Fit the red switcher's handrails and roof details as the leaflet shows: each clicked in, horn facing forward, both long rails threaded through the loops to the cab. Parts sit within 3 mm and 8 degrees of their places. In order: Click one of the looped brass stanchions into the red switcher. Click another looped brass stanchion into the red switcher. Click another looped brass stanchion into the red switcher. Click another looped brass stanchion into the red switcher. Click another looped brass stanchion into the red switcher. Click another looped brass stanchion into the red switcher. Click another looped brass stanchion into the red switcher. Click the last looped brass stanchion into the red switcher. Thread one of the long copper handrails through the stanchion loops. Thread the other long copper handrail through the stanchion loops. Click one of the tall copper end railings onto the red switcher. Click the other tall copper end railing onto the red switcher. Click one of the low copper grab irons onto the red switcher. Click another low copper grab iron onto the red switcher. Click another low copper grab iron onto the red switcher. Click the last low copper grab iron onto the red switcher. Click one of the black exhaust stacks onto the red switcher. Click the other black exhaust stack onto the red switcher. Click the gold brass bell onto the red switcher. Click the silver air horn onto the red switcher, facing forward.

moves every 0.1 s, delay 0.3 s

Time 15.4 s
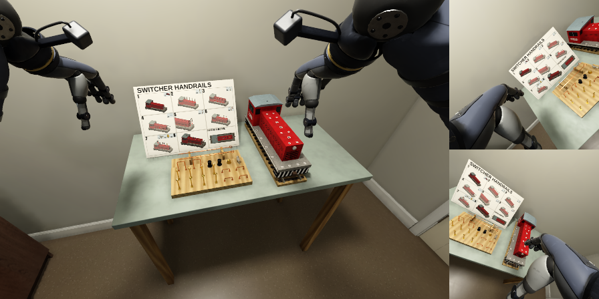C541 R538552336500600500498500600096t515488623i521606624m504606625r487607622l472604602e605547299 L424556349500600500502500400096t515512623i521394624m504394625r487393622l472396602e386569291

hold
B500500497
B500500490
B500500481
B500500471
R502500500 L502500500 B500500461
L502500500 B500500452
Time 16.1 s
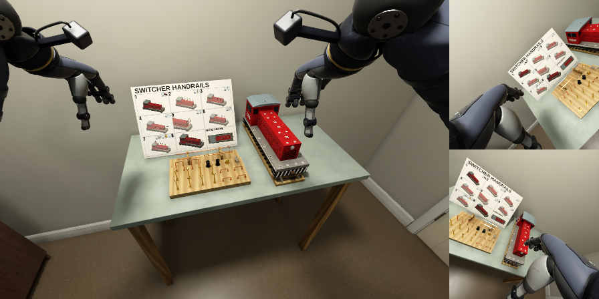C541 R538552336500600500498500600096t515488623i521606624m504606625r487607622l472604602e605547299 L424556349500600500502500400096t515512623i521394624m504394625r487393622l472396602e386569291

L502499500 B500500445
R501500499 B500500439
L501500500 B500500433
R501500499 L501500500 B500500427
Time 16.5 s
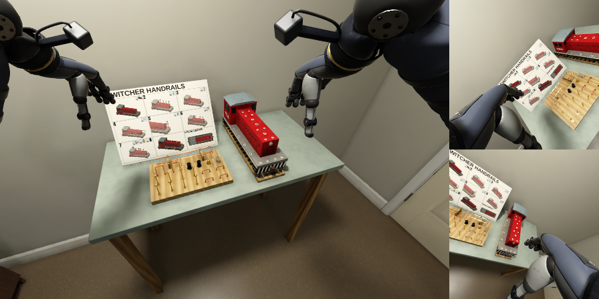C541 R538552336500600500498500600096t515488623i521606624m504606625r487607622l472604602e605547299 L425556349500600500502500400096t515512623i521394624m504394625r487393622l472396602e386569291

B500500423
L501499500 B500500421
B500500419
B500500418
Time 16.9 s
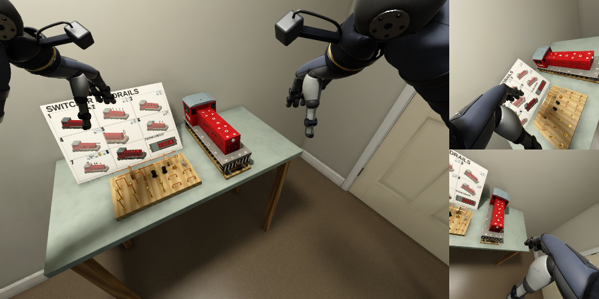C541 R538552336500600500498500600096t515488623i521606624m504606625r487607622l472604602e603547302 L425556349500600500502500400096t515512623i521394624m504394625r487393622l472396602e384568288

B500500419
B500500421
B500500424
B500500429
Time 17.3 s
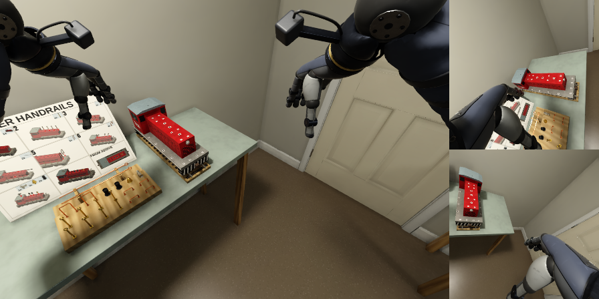C541 R538552336500600500498500600096t515488623i521606624m504606625r487607622l472604602e603547302 L425556349500600500502500400096t515512623i521394624m504394625r487393622l472396602e384568288

B500500434
B500500440
B500500448
L499500499 B500500456
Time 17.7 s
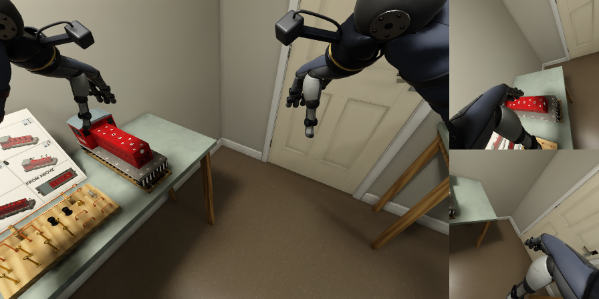C541 R538552336500600500498500600096t515488623i521606624m504606625r487607622l472604602e605547299 L425556349500600500502500400096t515512623i521394624m504394625r487393622l472396602e386568291

B500500465
B500500474
R498499500 B500500483
L498500499
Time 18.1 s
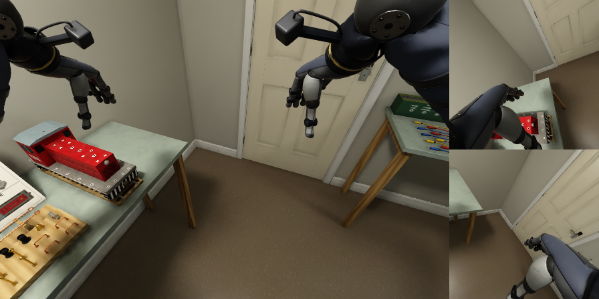C541 R538552336500600500498500600096t515488623i521606624m504606625r487607622l472604602e604547300 L425556349500600500502500400096t515512623i521394624m504394625r487393622l472396602e385568290

B506500499
R499500500 B516500501
B528500500
B540500500
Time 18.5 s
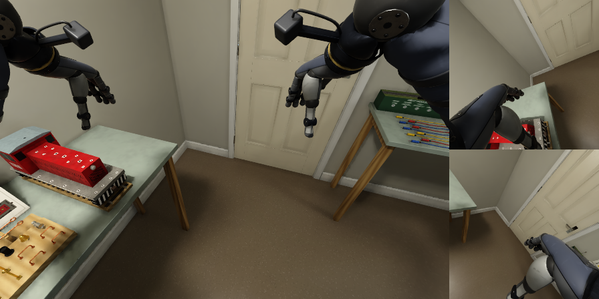C541 R538551336500600500498500600096t515488623i521606624m504606625r487607622l472604602e605547300 L424555349500600500502500400096t515512623i521394624m504394625r487393622l472396602e386569292

B550500500
B557500500
B562500500
B564500500
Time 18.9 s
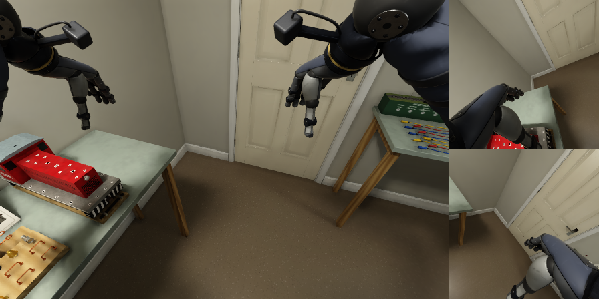C541 R538552336500600500498500600096t515488623i521606624m504606625r487607622l472604602e605547299 L424556349500600500502500400096t515512623i521394624m504394625r487393622l472396602e386569291

B564500500
B562500500
B557500501
B549500501
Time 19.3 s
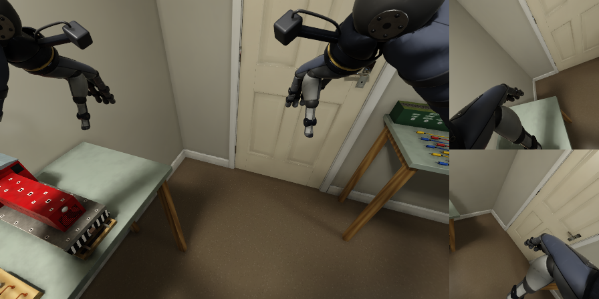C541 R538552336500600500498500600096t515488623i521606624m504606625r487607622l472604602e605547299 L424556349500600500502500400096t515512623i521394624m504394625r487393622l472396602e386568291

B539500500
B528500500
B516500500
B505500501
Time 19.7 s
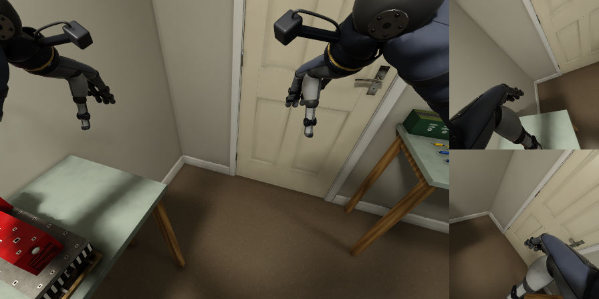C541 R538552336500600500498500600096t515488623i521606624m504606625r487607622l472604602e605547298 L424556349500600500502500400096t515512623i521394624m504394625r487393622l472396602e386568290

B500500506
B499500515
L499500500 B500500525
R498501502 B500500533
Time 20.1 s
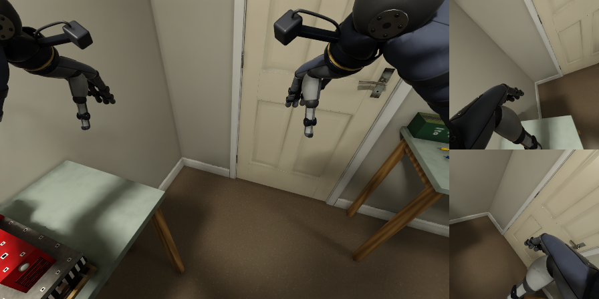C541 R538552336500600500498500600096t515488623i521606624m504606625r487607622l472604602e605547299 L424556349500600500502500400096t515512623i521394624m504394625r487393622l472396602e386568291

L498501501 B500500540
B500500547
R499499499 L499499498 B500500554
B500500561
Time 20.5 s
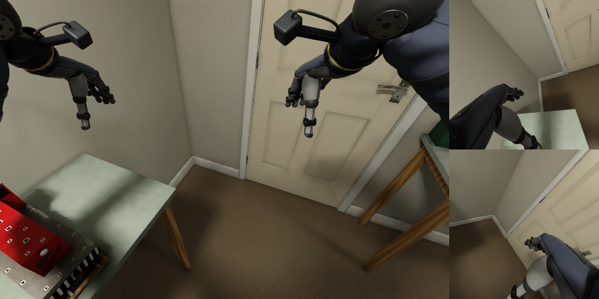C541 R538552336500600500498500600096t515488623i521606624m504606625r487607622l472604602e606547297 L424556349500600500502500400096t515512623i521394624m504394625r487393622l472396602e387568292

L499500500 B500500566
B500500571
L499500499 B500500575
B500500578
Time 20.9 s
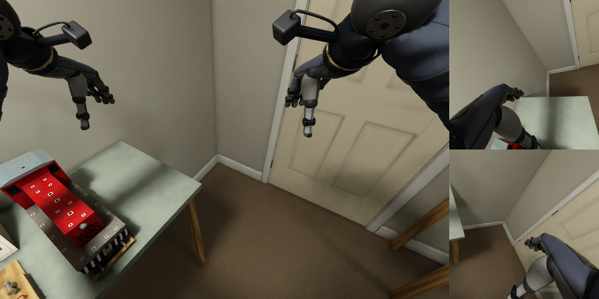C541 R538552337500600500498500600096t515488623i521606624m504606625r487607622l472604602e605547299 L424556349500600500502500400096t515512623i521394624m504394625r487393622l472396602e386569291

R499499499 B500500581
B500500582
B500500583
L500500499 B500500583
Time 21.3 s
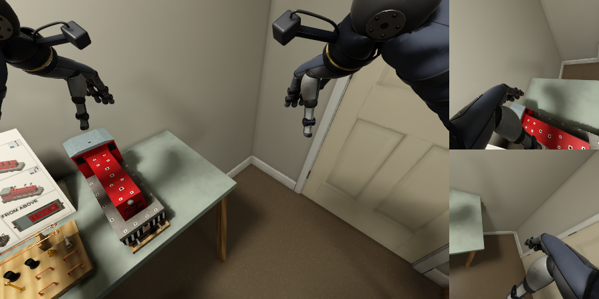C541 R538552337500600500498500600096t515488623i521606624m504606625r487607622l472604602e605547299 L424556349500600500502500400096t515512623i521394624m504394625r487393622l472396602e385569291

B500500582
B500500580
B500500577
B500500573
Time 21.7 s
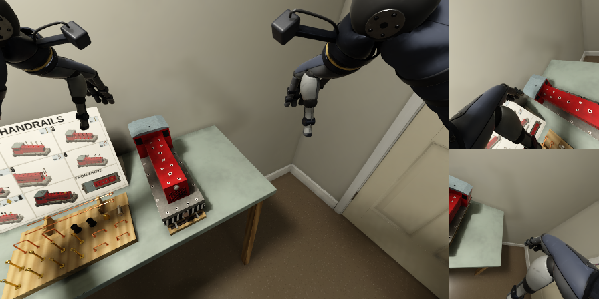C541 R538552337500600500498500600096t515488623i521606624m504606625r487607622l472604602e607547296 L424556348500600500502500400096t515512623i521394624m504394625r487393622l472396602e388569294

B500500569
R501500499 B500500563
B500500557
L501499500 B500500551
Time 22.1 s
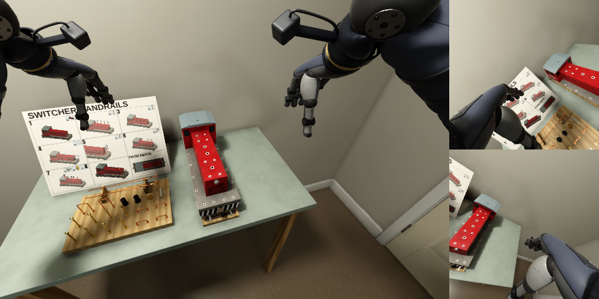C541 R538552337500600500498500600096t515488623i521606624m504606625r487607622l472604602e607547297 L424556348500600500502500400096t515512623i521394624m504394625r487393622l472396602e387569293

B500500544
R501500500 B500500536
L501500500 B500500528
B500500520
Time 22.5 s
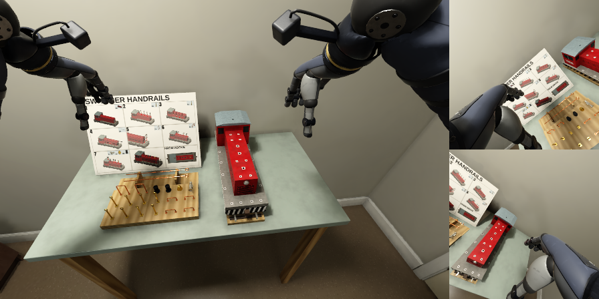C541 R538552337500600500498500600096t515488623i521606624m504606625r487607622l472604602e605547299 L424556349500600500502500400096t515512623i521394624m504394625r487393622l472396602e386569291

R502500499 L502500500 B500500511
L502500501
hold
hold
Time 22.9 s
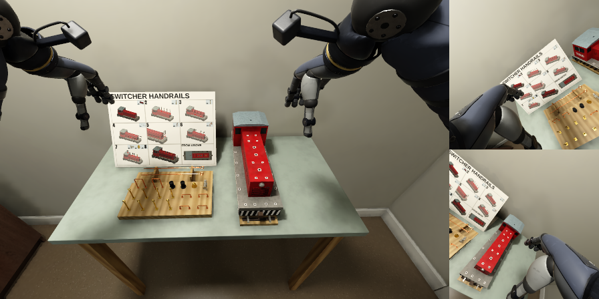C541 R538552336500600500498500600096t515488623i521606624m504606625r487607622l472604602e605547299 L424556349500600500502500400096t515512623i521394624m504394625r487393622l472396602e386569291

hold
hold
hold
Ri498500500m500487500r500495501
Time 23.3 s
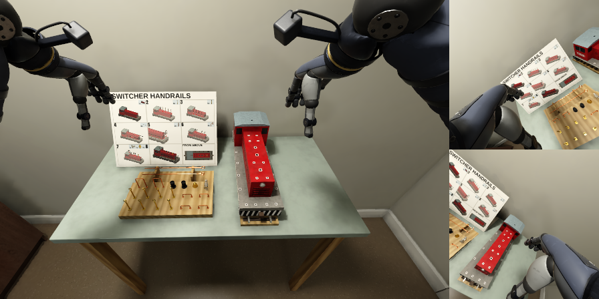C541 R538552336500600500498500600096t515488623i521606624m504606625r487607622l472604602e605547299 L424556349500600500502500400096t515512623i521394624m504394625r487393622l472396602e386569291

Ri496500500m500461491r500472499l501485506
Ri495500500m501444468r501440477l505454502
Rm502455454r502443452l507437477
Ri498500500m502479461r505469448l506454454
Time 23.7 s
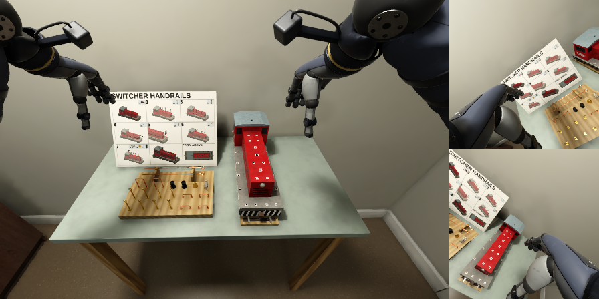C541 R538552336500600500498500600094t515488623i519606624m504588624r487596623l472601604e605547299 L424556349500600500502500400096t515512623i521394624m504394625r487393622l472396602e386569291

Rm501495480r502494470l504484459
Rr500500490l500500480
Rr500500498l500502495
R498502500r500500498l501500497
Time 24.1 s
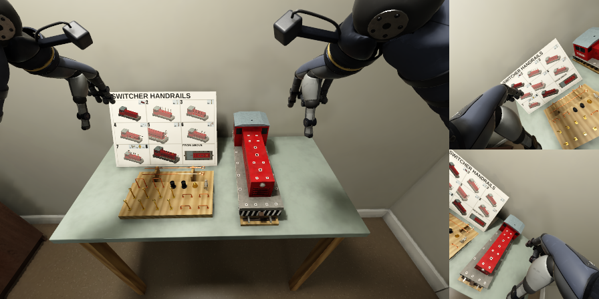C541 R538552336500600500498500600072t515488623i515605624m506544576r490541569l478538566e605547299 L424556349500600500502500400096t515512623i521394624m504394625r487393622l472396602e386569291

R493507501t500510503i500491503m500500499r500500498e500496499
R487513502t500502500i500499500r500500499e500493499
R483516503t500505501i500495501e498493501
R480519504t500509500i500490500e495492503
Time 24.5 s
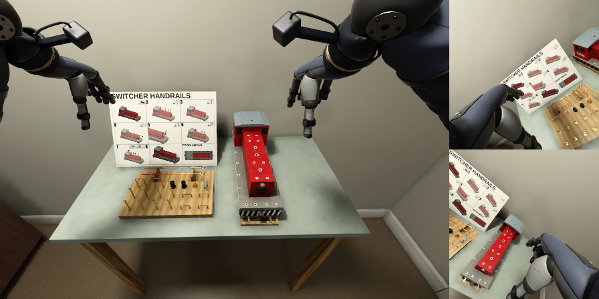C541 R537553337500600500498500600069t515490624i515603624m506544574r490540566l479539560e605546299 L424555349500600500502500400096t515512623i521394624m504394625r487393622l472396602e386568291

R479522504t500513500i500486500m500500501e494492503
R478522504t500511500i500489500e491497506
R478522504t500510500i500489500
R478522504t500512500i500487500
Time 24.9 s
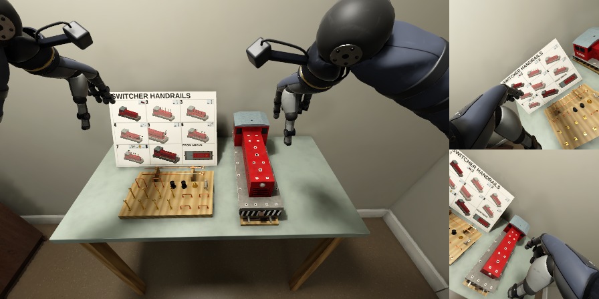C541 R527562338500600500498500600048t515503625i515589625m506544574r490540566l479539560e603543300 L424555349500600500502500400096t515512623i521394624m504394625r487393622l472396602e386568291

R480521503t500511500i500488500
R482518503t500510500i500488500
R484516502t500509500i500495500
R488512502t500509500i500495500
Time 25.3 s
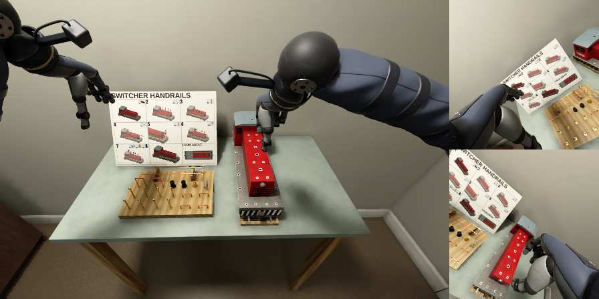C541 R518571340500600500498500600028t515516625i516574625m506544575r490540566l479539560e597545304 L424555349500600500502500400096t515512623i521394624m504394625r487393622l472396602e386568291

R494506501t500507498i500490498m500500499
Rt500501500i500498500
Rt501508498i501492498
Rt502521494i503482494m500500497r500500497l500500498
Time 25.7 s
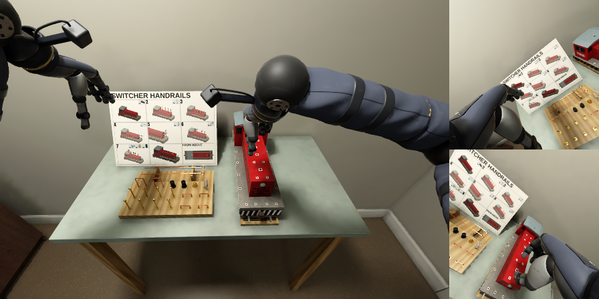C541 R514575341500600500498500600013t515526624i516565625m506544574r490540566l479539560e593547307 L424555349500600500502500400096t515512623i521394624m504394625r487393622l472396602e386568291

R498501499t500499500i499500500m500500501r500500501l500501500
R493504499500500501500t499492502i498509502r500500501l500500501
R488507499500500502500t499489503m500500502l500500501
R486509498500500502500t499496501i499505501
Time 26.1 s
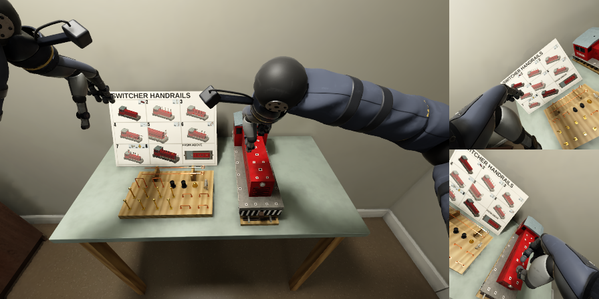C541 R514576341500600500498500600000t517538621i517554622m506544572r490540564l479539558e592547307 L424555349500600500502500400096t515512623i521394624m504394625r487393622l472396602e386568291

R484510498500500502500t500500501i500501501
R482511498500500503500
R480512498500500504500t500501500i500499500
R479513499500500503500
